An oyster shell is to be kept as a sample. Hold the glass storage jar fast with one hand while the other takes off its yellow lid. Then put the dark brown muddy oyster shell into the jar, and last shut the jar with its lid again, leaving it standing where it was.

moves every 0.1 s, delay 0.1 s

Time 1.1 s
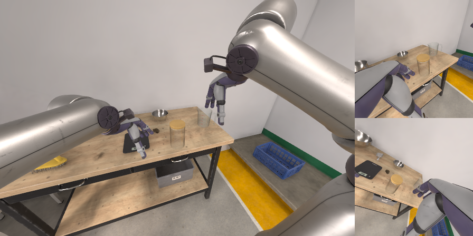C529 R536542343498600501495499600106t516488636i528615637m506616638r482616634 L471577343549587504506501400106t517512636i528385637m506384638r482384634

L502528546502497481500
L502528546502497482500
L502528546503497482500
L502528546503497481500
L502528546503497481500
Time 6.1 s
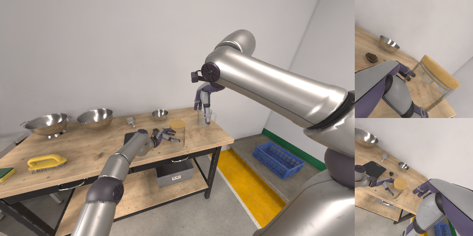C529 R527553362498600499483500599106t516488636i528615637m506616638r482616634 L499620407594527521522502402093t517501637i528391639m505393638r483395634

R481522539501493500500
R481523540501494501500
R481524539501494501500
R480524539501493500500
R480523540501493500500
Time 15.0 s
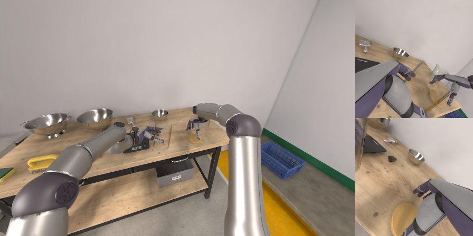C529 R530616421496600496459502591106t517487635i528615637m506616637r482616634 L471606388588542522524499403092t516500637i528391639m505392638r483395634

R473480510497516502500 L455491475498499507500i500520503r499507501
R470482509498517502500 L454491476498500507500i500519503r499506500
R464489508501517502500 L454495478498500507500t504459497i500519503r499505500
R460495508504517502500 L454497479498499507500i500520503r499505500
R455503507506516501500 L452499480498499507500i500520503r499506500
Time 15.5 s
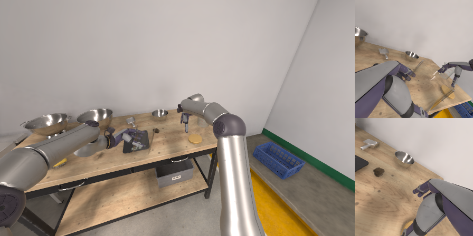C529 R511609425491600497490502599106t516487635i528615637m506616637r482616634 L446604375582554522526499404092t517500637i528391639m506392638r483396634

R454508505508515501500 L452500482499499507500i500520503r499506501
R452510505510515501500 L452502484499500507500i500520502r499506501
R450512505510515501500 L451504485499500507500i500520502r499506501
R451513506510514501500 L454505487499499506500i500519502r498505500
R453513506510514501500 L457504488499499506500i500519503r498505500
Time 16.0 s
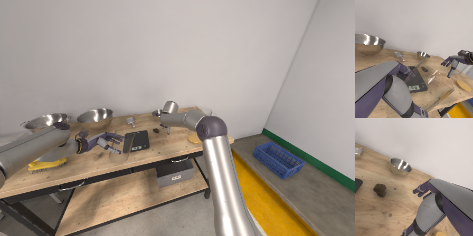C529 R482615428492598518520484597106t516487635i528615637m505616637r482616634 L417606366573565522528501404092t517500637i528391639m505393638r483396634

R454513505510514501500 L466503490499499505500i501519503r498505500
R458511504509513501500 L478502494500499503500i501519503r498506500
R468509504507510501500 L490501497i501519502r498506500
R478506503505507500500 L496500499500500501500i501519502r498506500
R490503501 Li501519502r499506501
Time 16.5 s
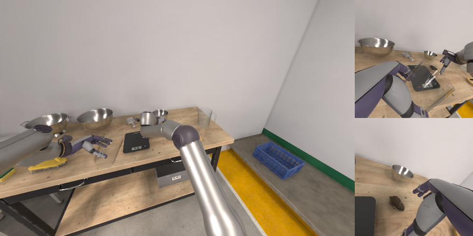C529 R465620430496595531538473588106t516487635i528615637m505616637r482616634 L408607363570568522529501404092t517500637i528391639m506393638r483396634

R496501500501501500500 Lt502459497i501519503r499506501
Li501519503r499506501
Li501519503r498505500
Li501519503r498505500
Li501519503r498505500
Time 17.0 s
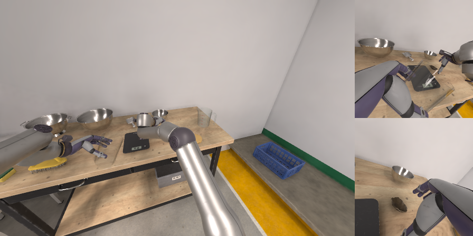C529 R464620430496595532539472588106t516487635i528615637m506616637r482616634 L408607363570568522529501404092t517500637i528391639m506393638r483396634

Li501519502r498506500
Li501519502r498506500
R500501501t500508501i500498500m500496500r500497500 Li501519502r498506500
R497504505t500513501i499492500m500491500r501491500 Li501519503r498506501
R493507510t500516501i499487500m500487500r501488500 Li501519503r498506501
R491509514t500513500i499487500m500487500r501488500 L500499500i501519503r498506501
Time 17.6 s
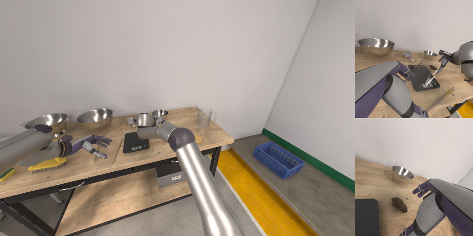C529 R463622432496595532538472588095t517497637i528609638m506610638r483610634 L408607363570568522529501404092t517500637i528391639m506393638r483396634

R490512516t500513500i499487500m500487500r501488500 Li501519503r498506500
R492513512t500514500i499486500m500488500r501488500 Li501519502r498505500
R495513507t500515500i499487500m500488500r501488500 Li501519502r498505500
R498512503t500512500i499488500m500488500r501488500 Li501519502r498506500
R500512501t500509500i499488500m500488500r501488500 Li501519503r498506501
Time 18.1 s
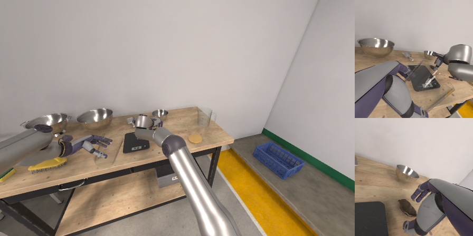C529 R459628438496595532539472588053t517519637i526587638m505589638r485590634 L408607363570568522529501404092t517500637i528391639m505393638r483396634

R500509500t500508500i499488500m500488500r501488500 Li501519503r498506501
R500508500t500500499i500499500m500499500r501494500 Li501519503r498506501
R500507500t501513497i499493499m500496499r501494500 Li501519503r498505500
R501506500t500502500i500497500m500496500 Li501519503r498505500
R500504499m500496500 Li501519502r498505500
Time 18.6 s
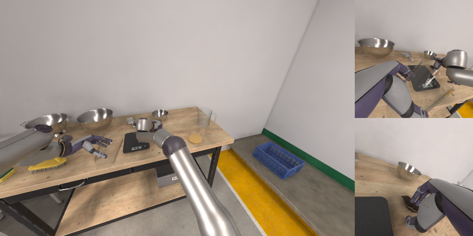C529 R459633438496595532538472588029t517531635i525575637m506578637r486576634 L408607363570568522529501404092t517500637i528391639m505393638r483396634

Rm500501500r500498500 Li501519502r498506500
Rt500503499i500498499m500500499r500497500 Li501519502r498506500
Rt500505499i500496499m500498500r500496500 Li501519503r498506501
Rm500498500 Li501518503r498506501
R500501501t500502500i500498500 Li501519503r498506501
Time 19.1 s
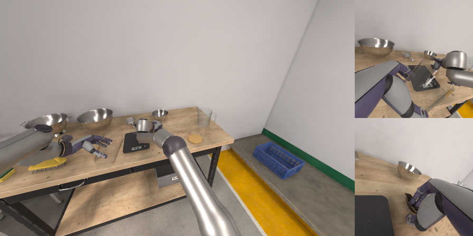C529 R459633438496595532538471588023t517533636i524571637m505575637r486572634 L408607363570568522529501404092t517500637i528391639m505393638r483396634

R501502502t500501500i500498500m500499500r500497500 Li501519503r498505500
R501502503t500501500m500499500 Li501519502r498505500
R501501503t500502500i500498500m500498500r500498500 Li501519502r498505500
R501501503 Li501519502r498506500
R501501502t500502500r500499500 Li501518503r498506501
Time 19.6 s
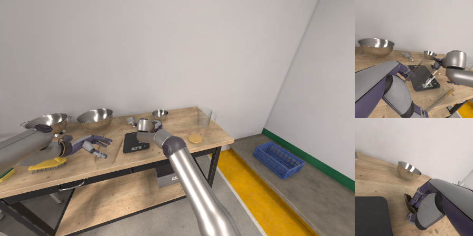C529 R459633439496595532538472588020t517535636i524569637m506574637r487569634 L408607363570568522529501404092t517500637i528391639m505393638r483396634

R501501501t500502500i500498500m500498500 Li502518503r498506501
Rr500499500 Li502519503r498506501
Ri500498500 Li502519503r498505500
R500501500t500502500i500498500m500498500r500499500 Li502519503r498505500
Li502519502r498505500
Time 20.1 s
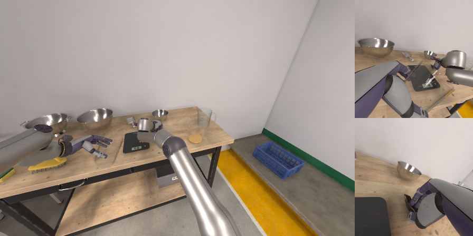C529 R460633440496595532539472588015t517538636i524568637m505572637r487568634 L408607363570568522529501404092t517500637i528391639m506393638r483396634

R500501500i500498500m500498500r500499500 Li502519502r498506500
R500497500t500502499i500497499m500497499 Li502518502r498506501
R500492499t500504499i500496499r500499500 Lt502459497i502518503r498506501
R500488495t500505499i500496499m500497500r500499500 Li502518503r498506501
R501486490t500504499m500498500r500498499 Li502519503r498505500
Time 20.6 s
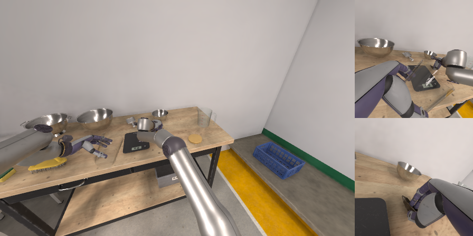C529 R460631439496595532539472588009t517541635i524564637m505569637r487567634 L408607363570568522529501404092t517500637i528391639m506392638r483396634

R503482484t500504499i500497500m500498500 Li502519503r498505500
R504480479t499495503i500503502m500500501r500498500 Li502519503r498505500
R500501501t499496503i500500502m500497501r500497501 Li502519502r498506500
Rt499499502i500498501m500496501r500497501 Li502519502r498506501
Rt500505500i499495500m500495500r500495500 Li502518502r498506501
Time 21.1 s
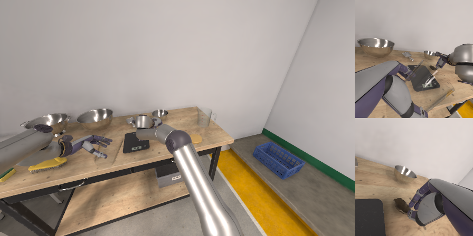C529 R460627435496595532538472588008t516540637i524563638m505566638r487564634 L408607363570568522529501404092t517500637i528391639m506393638r483396634

Rt500506500i499494500m500495500r500494500 Li502518503r498506501
Rt500505500i500495500m500495500 Li502518503r498505500
Rm500495500r500497500 Li502518503r498505500
Rt500502499i500497499m500499500 Li502518503r498505500
R499500501t500497500i500502500m500506500r500504501 Li502519503r498506500
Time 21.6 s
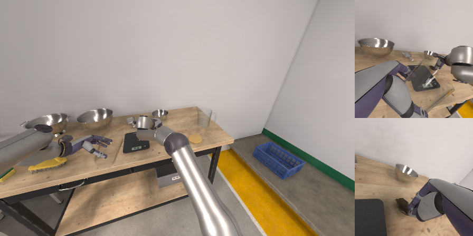C529 R460627436496595532539472588000t516545637i523558639m506558638r488557634 L408607363570568522529501404092t517500637i528391639m505392638r483396634

R499500503t500483501i501515502m500514501r498517502 Li502519502m499515499r498506501
R498499506t500472501i503530501m500525501r497529501 Li502518502m499515499r498506501
R497499508t500472499i503528499m500519499r497529499 Li502518502r498506501
R497500508i502518498m500515499r498517498 Li502518503m499515500r497505500
R498499506m500510499 Li502518503m499515500r497505500
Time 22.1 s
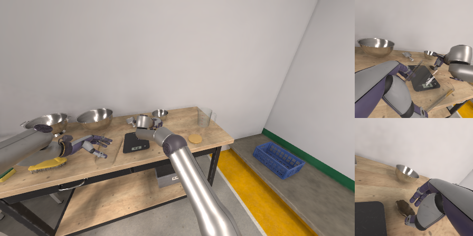C529 R459627439496595532538472588055t516515637i526588639m505584638r485589634 L408607363570568522529501404092t517500637i528391639m505392638r483396634

R499502504i500502499 Li502518503m499515500r497505500
R499506502m500503500 Li502518503r497506501
R501508502 Li502519503r497506501
R503507502 Lt503459497i502519503r497506501
R506504503 Li502518502m499516499r497505500
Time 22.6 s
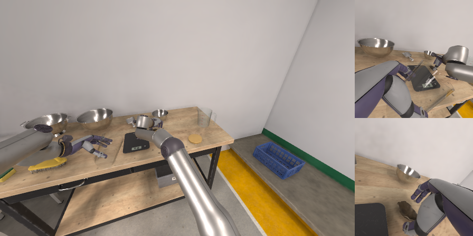C529 R459629440496595532539472588062t516512637i526590638m506591638r485590634 L408607363570568522529501404092t517500637i528391639m505392638r483396634

R509501504 Li502518502m499516499r497505500
R510500504 Li502518502m499515499r497505500
R510500503 Li502518503m499515500r497506500
R508500503 Li502518503m499515500r497506501
R507500503 Li502518503m499516500r497506501
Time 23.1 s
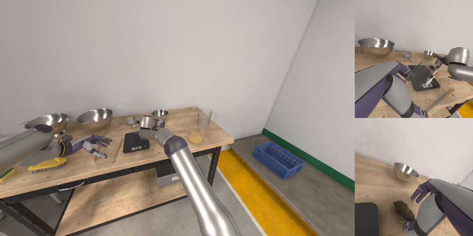C529 R464630442496595532539472588062t516512637i526590638m506591638r485590634 L408607363570568522529501404092t517500637i528391639m506392638r483396634

R506499503 Li502518503m499516500r497506501
R505499503 Li502518502m499516499r497505500
R502497499 Li502518502m499516499r497505500
R498492495 Li502518502m499516499r497505500
R496489492500498500500 Li502518503m499515500r497506500
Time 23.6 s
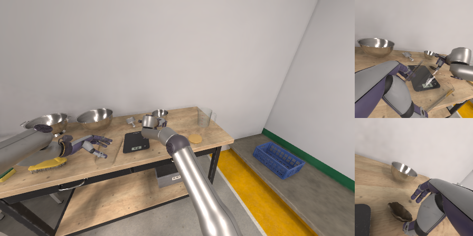C529 R466629442496595532539472588062t516512637i526590638m506591638r485591634 L408607363570568522529501404092t517500637i528391639m505393638r483396634

R497491491500495500500 Li502518503m499515500r497506501
R498491490500491500500 Li502518503m499515500r497506501
R497491488500488500500 Li502518502m499516499r497506501
R497490486500487500500 Li502518502m499516499r497505500
R497491486500487500500 Li502518502m499516499r497505500
